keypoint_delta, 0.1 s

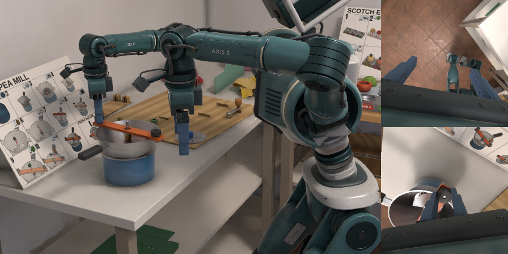R -279 636 1706, 0 100 0, -19 0 98, 27. L -33 522 1255, 0 100 0, -10 0 100, 110. Base. Camera 1658, -1 37 93, 100 3 0

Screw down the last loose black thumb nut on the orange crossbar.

R500500500486500526514500474 L500500500
